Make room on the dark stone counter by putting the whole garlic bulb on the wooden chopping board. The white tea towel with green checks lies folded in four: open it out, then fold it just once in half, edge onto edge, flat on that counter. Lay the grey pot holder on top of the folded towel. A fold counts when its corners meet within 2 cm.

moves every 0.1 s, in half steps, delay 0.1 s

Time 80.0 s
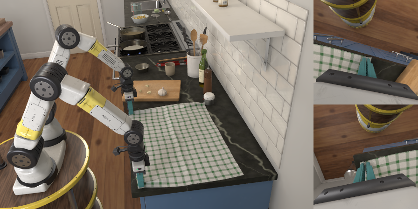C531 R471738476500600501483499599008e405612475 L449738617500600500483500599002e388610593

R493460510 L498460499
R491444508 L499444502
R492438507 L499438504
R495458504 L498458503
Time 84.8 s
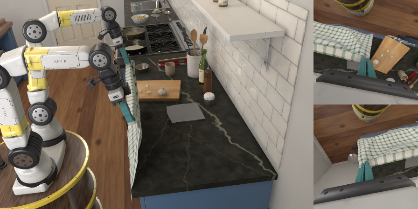C531 R471662483525597503489500599002e364598475 L455662622524597503488500599002e355599586

R592546511500500493500 L592548511500500493500
R592548511500500493500 L590546513500500493500
R590548510500500493500 L589548511502500491500
R587548510500500493500 L587548510
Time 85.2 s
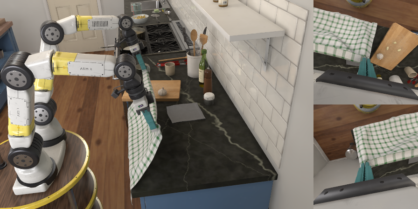C531 R495675486529596503488500599002e387603478 L479675625529596503489500599002e377605589

R586548509 L586548509502500494500
R584550508501500496500 L583550509502500494500
R580552510 L581550508500500493500
R580550510501500496500 L578550509500500493500
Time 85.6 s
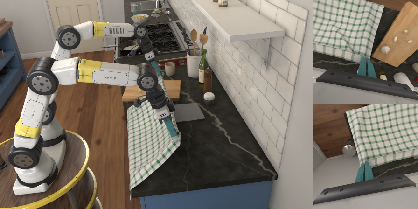C531 R514686488531595504488500599002e405611481 L498687627532595504489500599002e393613592

R578550509 L577550510
R577550507501502496500 L577550510501500496500
R576552509 L578550509500500493500
R576552509 L576550509500500493500
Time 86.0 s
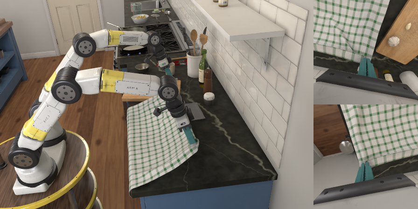C531 R529697490532595504489500599002e417620483 L514697629535594504489500599002e405622594

R576550509500500497500 L576550509502500494500
R567546507 L567546507
R548536506 L546536505
R487504498499500504500 L485504496499500504500
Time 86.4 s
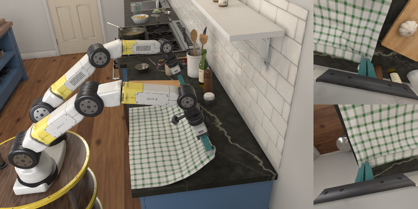C531 R546709492533594504489500599002e435639486 L530709631537593505489500599002e422641597

R423472490500500510500 L423472490498500513500
R394456485499500512500 L394456488498500516500
R392464487498500516500 L394464488497500520500
R398480489497500518500 L400478487496500522500
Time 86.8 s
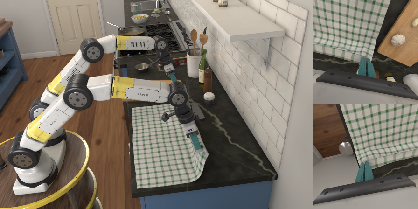C531 R527702489525597503489500599002e422624483 L511702629527596503489500599002e411627595

R402490487498500516500 L400490487497500520500
R402502487499500514500 L401502489500500517500
R404512488499500514500 L404514488499500514500
R408526489498500513500 L407526488498500513500
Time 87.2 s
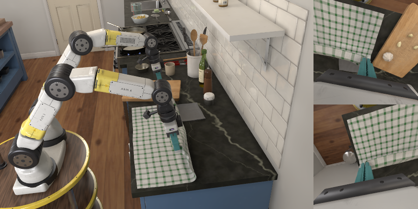C531 R509702487516599502489500599002e413616482 L493702626516599502489500599002e402619593

R411536489498500513500 L410536490498500513500
R411542489499500512500 L413542490498500513500
R413544490499500512500 L413544490499500512500
R413546490498500513500 L411546489499500512500
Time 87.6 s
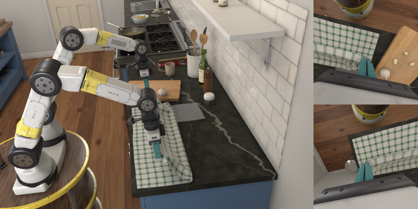C531 R487712485506600501488500599002e401609479 L471712624506600501489500599002e390611592

R418544489499500512500 L418542489499500512500
R449526492500500507500 L449524494
L481506498500500503500
R497498500
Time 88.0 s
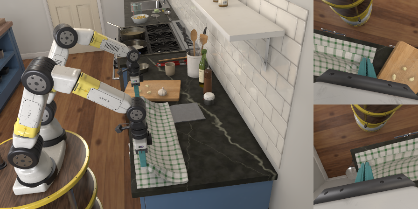C531 R476718483500600500488500599002e398608479 L460718623501600500488500599002e386609592

hold
hold
L498498499
hold
